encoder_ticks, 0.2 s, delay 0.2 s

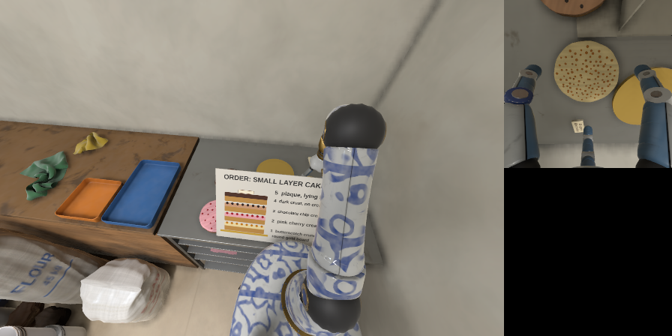R joints -6 35 -19 103 15 45 -79, 521 -71 99, 0 0 -100, 53 85 0, 142, tips 0 -82 147, 71 41 147, -71 41 147. Torso joints 594. Base. Camera 16 159 754, 63 7 -77, 11 -99 0
1981,2441,1828,3216,2224,2565,1144,142,0,-82,147,71,41,147,-71,41,147,594,0,0,2048

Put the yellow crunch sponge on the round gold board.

1978,2452,1826,3234,2236,2538,1171,142,0,-82,147,71,41,147,-71,41,147,594,0,0,2048
